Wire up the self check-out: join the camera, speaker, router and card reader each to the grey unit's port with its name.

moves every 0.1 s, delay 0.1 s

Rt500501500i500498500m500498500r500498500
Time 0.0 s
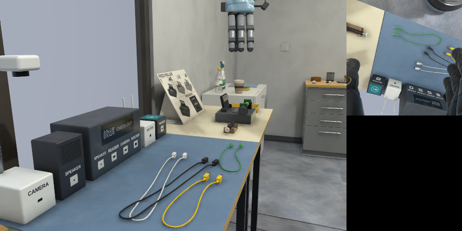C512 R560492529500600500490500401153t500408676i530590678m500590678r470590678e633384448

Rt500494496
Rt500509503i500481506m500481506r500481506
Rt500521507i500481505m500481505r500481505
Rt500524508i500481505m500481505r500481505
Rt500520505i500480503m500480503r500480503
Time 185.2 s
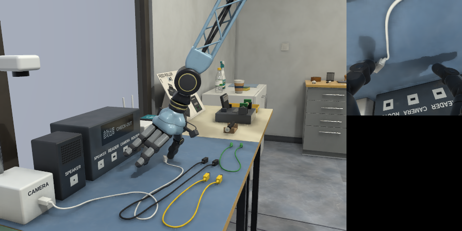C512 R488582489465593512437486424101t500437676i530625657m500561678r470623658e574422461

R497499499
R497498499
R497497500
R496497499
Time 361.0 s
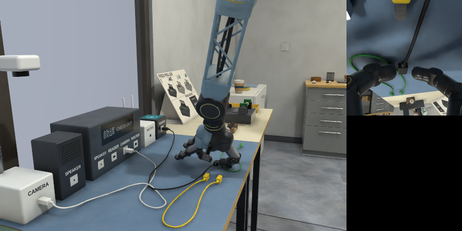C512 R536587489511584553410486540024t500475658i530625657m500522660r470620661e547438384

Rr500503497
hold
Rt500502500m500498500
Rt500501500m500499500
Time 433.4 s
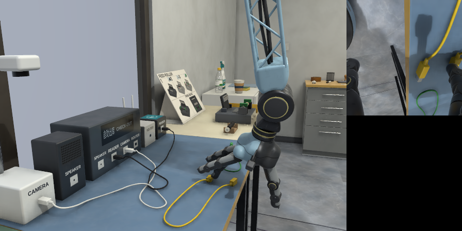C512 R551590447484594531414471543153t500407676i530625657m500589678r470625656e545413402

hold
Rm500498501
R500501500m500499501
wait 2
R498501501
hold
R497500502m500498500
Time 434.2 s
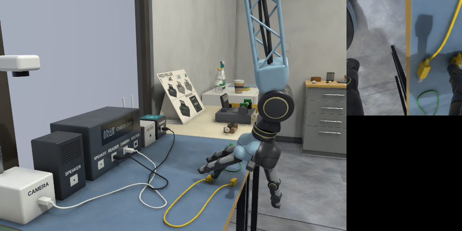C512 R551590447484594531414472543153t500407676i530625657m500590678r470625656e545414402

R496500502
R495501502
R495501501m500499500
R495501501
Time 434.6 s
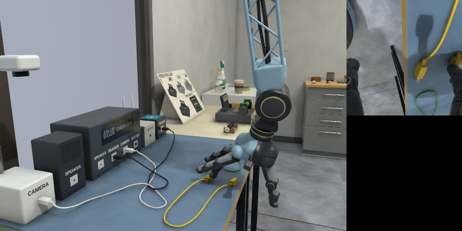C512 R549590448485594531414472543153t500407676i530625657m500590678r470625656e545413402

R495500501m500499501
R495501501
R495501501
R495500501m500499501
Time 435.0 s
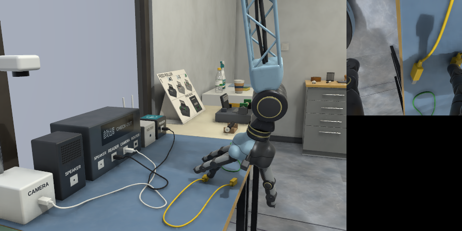C512 R547590448485594531414472543153t500407676i530625657m500591678r470625656e545413402

R496500501
R497500501
hold
hold
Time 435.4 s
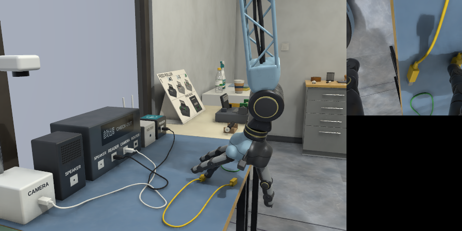C512 R546590449485594531414472543153t500407676i530625657m500591678r470625656e545413402

R500501500
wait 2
R499501500m500498500
R498500501
R497500501
R496501501m500499500
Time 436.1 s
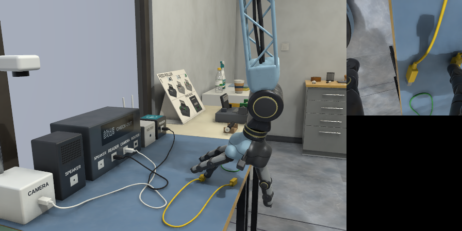C512 R545590449485594531414472543153t500407676i530625657m500590678r470625656e545413402

R495501501
R495501501
R495501501
R495501501
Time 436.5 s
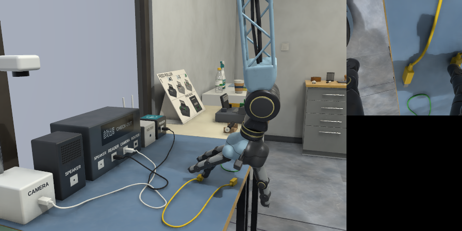C512 R544590449485594531414472543153t500407676i530625657m500590678r470625656e545413402

R495501501
R496500501
R496500501m500499501
R496500502
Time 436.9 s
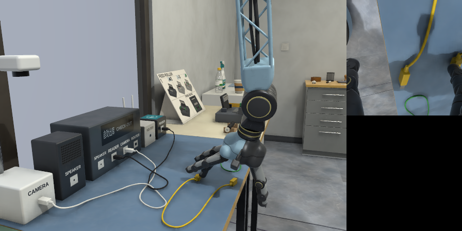C512 R542590449485594531414472543153t500407676i530625657m500590678r470625656e545413401

R497501501
R498501501
hold
hold
hold
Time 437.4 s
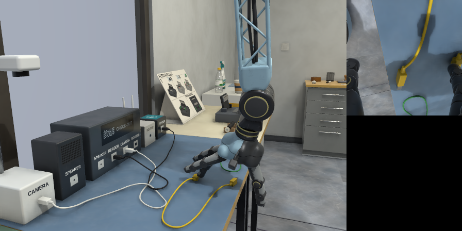C512 R541590450485594531414472543153t500407676i530625657m500591678r470625656e545413402

hold
R500500500
R500499500
R499498500
R499497500
R500496500m500500499
R500496500
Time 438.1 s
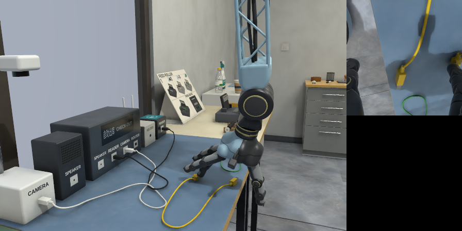C512 R540590450485594531414473543153t500407676i530625657m500590678r470625656e546412401

R500495500m500501500
R499494501m500501500
R498492501
R498493501
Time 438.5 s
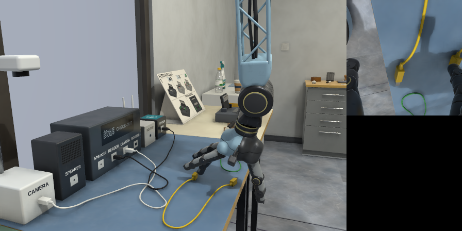C512 R540587450485594531414473543153t500407676i530625657m500591678r470625656e547409401

R498495501
hold
hold
hold
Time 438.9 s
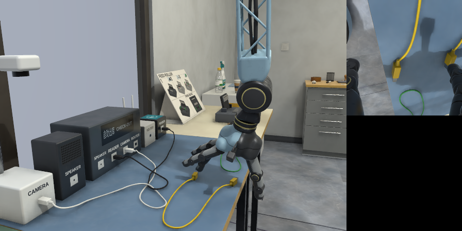C512 R540586450485594530414473543153t500407676i530625657m500590678r470625656e548408401

R500490500501500500500t500504500m500496500
R501480500502500501500t500507500m500493500
R501470499503500502500t500510500m500491500
R501469500504500503500t500510500m500490500
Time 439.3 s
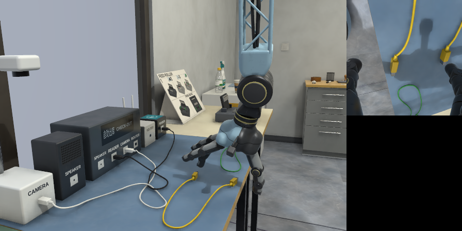C512 R540579450484593532414471542146t500414676i530625657m500583678r470625656e552403397

R493478505506500504500t500510500m500490500
R485491511507499504500t500508500m500489500
R471500520508499505500t500507499m500489499
R460502527509500506500t500506499m500489499
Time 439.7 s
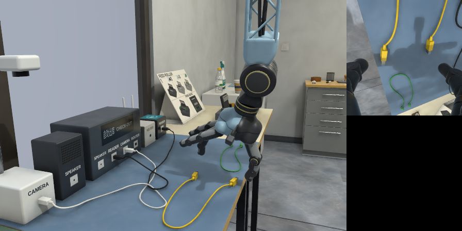C512 R534573454478589540416462538122t500425676i530625657m500570678r470625656e553402389

R455502529509500506500t500506500m500489500
R454502526508500506500t500507500m500489500
R461507518507500505500t500508500m500489501
R470513509507500505500t500509500m500489500
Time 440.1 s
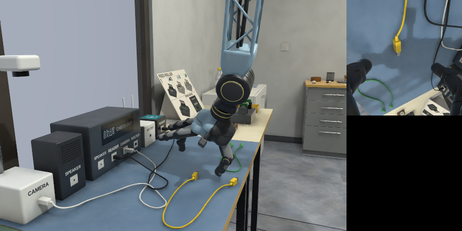C512 R516574465472583549419452534102t500432676i530625657m500556678r470625656e548412384

R480518503505499504500t500509500m500488498
R488519501504499503500t500509500m500488492
R494514501t500508500m500488487
Rt500507501m500490485
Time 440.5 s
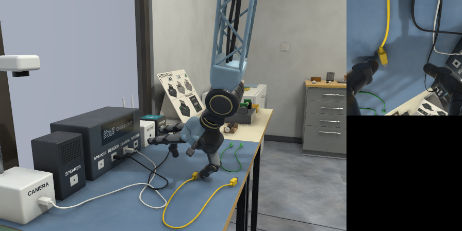C512 R511578465471580552420450532072t500445675i530625657m500540671r470625656e544421378

Rt500506500m500491489
Rt500507495m500491495
Rt500508490m500490499
Rt500509486m500489500
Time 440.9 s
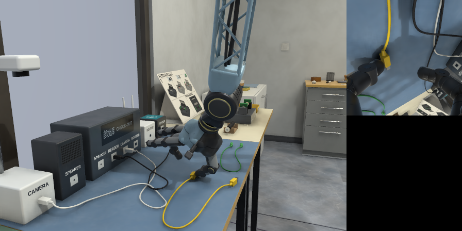C512 R510580465470580552420449531053t500454673i530625657m500530660r470625656e544422378

Rt500510487m500494500
Rt500510491m500494499
Rt500508496
Rt500506500
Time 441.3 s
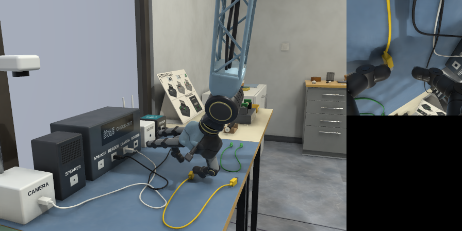C512 R510581466468579553421447531031t500467658i530625657m500522660r470625656e543423378

Rt500505501m500499500
Rt500507501
hold
Rt500505500
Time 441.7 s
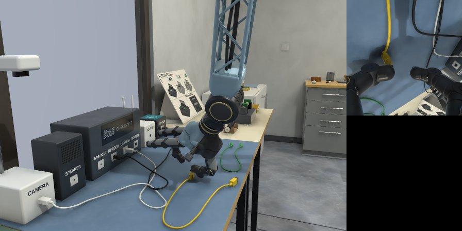C512 R510581466468579553421447531022t500475658i530625657m500520660r470625656e543423378

Rt500501499m500497499r500499501
Rm500499500r500500501
Rt500500499
Rt500502500m500501500
hold
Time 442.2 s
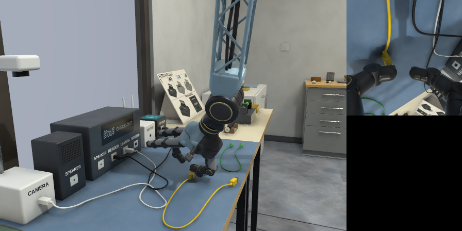C512 R510581466468579553421447531019t500477658i530625657m500519660r470625657e543423378

R500500501t500501500m500499500
R498497503500497500500t500504500m500498500
R496494505500493500500t500503499i500499501m500496499r500499501
R489494507500493500500t500501500i500500499m500500501r500500499
R482497507i500500499m500499500r500500499
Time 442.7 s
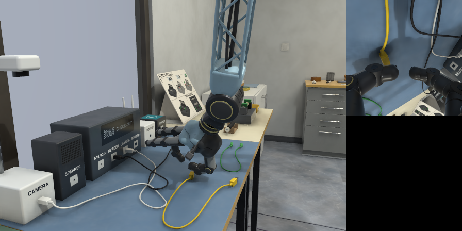C512 R509580467466579552420447527015t500479658i530625657m500517660r470625657e543422380

R483502505t500504498i500497503m500493497r500497503
R491504502t500500501i500501499m500499500r500501500
R499506500t500501500i500500501m500498500
R500505499t500500501i500500499m500504502r500501499
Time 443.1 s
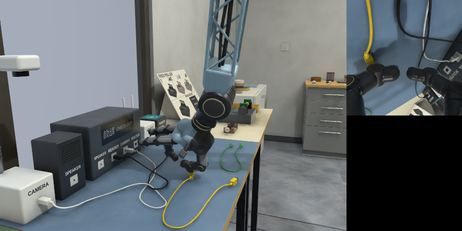C512 R504580469465579551419447525010t500481657i530624658m500514659r470624658e542423383

R500504500i500503497
Ri500502498
Rr500502498
hold
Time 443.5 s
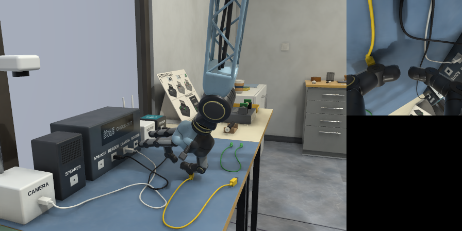C512 R504581468465579551419448525012t500482657i530625656m500517660r470623659e542423383

hold
Rt500499501
hold
hold
hold
Rt500499501
hold
hold
Rt500499501
hold
R501502500t500498501
R501503500
R501504500
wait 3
R502502500t500496502
